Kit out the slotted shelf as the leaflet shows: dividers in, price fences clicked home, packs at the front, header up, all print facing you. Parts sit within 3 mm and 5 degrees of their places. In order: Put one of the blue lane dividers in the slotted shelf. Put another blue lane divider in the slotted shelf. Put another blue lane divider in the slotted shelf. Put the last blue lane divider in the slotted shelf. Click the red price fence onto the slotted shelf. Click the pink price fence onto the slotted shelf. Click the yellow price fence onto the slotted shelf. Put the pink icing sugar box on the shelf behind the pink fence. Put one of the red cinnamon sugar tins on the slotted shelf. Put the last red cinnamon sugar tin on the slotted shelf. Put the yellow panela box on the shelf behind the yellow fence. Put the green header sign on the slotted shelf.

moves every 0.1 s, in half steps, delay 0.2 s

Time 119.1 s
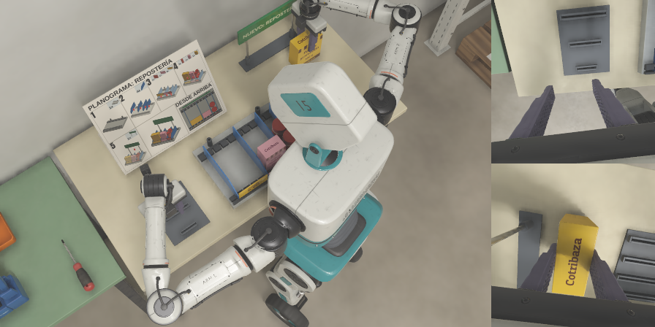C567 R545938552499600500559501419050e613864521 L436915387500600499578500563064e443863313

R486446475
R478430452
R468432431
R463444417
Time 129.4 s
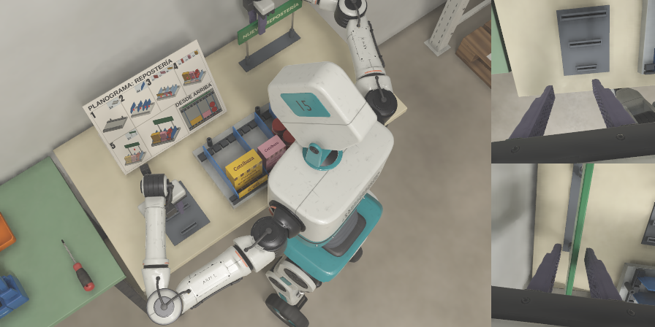C567 R503914553500600501557501418040e571854524 L436915387500600499578500563064e443863313

hold
R500500500500500500500
hold
hold
hold
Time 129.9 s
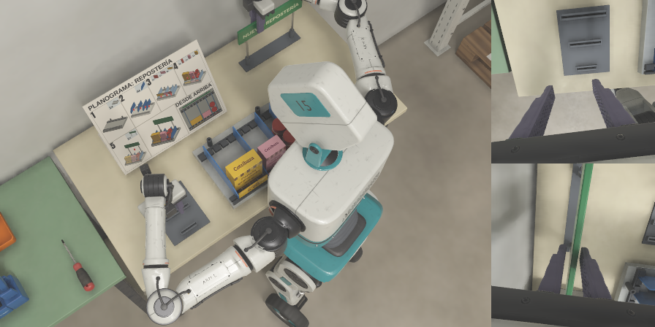C567 R503914553500600501557501418013e571854524 L436915387500600499578500563064e443863313

R500492500
R500480500
R500462500
R500446498
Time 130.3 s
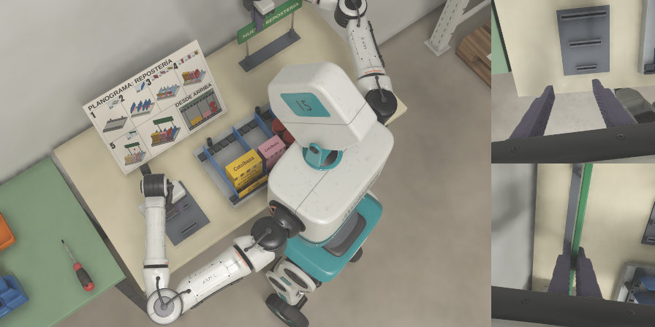C567 R503913553500600500557500418009e571854524 L436915387500600499578500563064e443863313

R500436496
R497428490
R489428471e489462489
R479436440
